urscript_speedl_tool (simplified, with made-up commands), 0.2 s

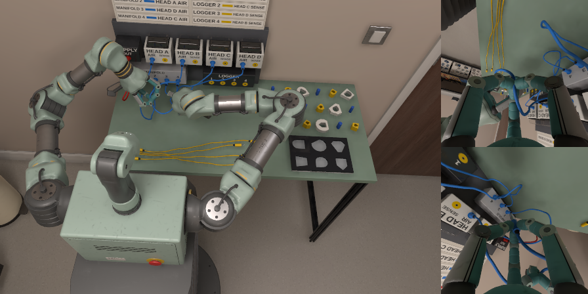R -108 994 827, -31 69 66, -82 16 -55, 8, tips 0 -10 146, 12 7 146, -11 6 146. L -192 952 790, 47 88 0, -68 36 64, 0, tips 0 8 132, 7 -4 133, -3 -3 132. Base. Camera 2035, 4 85 53, 100 -5 0

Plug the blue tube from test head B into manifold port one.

right: speedl(in_tool([-0.051, -0.058, -0.011, 0.39, -0.27, -0.51]), a=5)
right: rq_move(255)
right: set_thumb([0.000, 0.000, 0.000])
right: set_index([0.000, 0.000, 0.000])
right: set_middle([0.000, 0.000, 0.000])
left: speedl(in_tool([-0.001, 0.018, -0.017, 0.04, -0.05, 0.34]), a=5)
left: rq_move(238)
left: set_thumb([0.000, 0.000, 0.000])
left: set_index([0.000, 0.000, 0.000])
left: set_middle([0.000, 0.000, 0.000])
set_base([0.000, 0.000, 0.00])
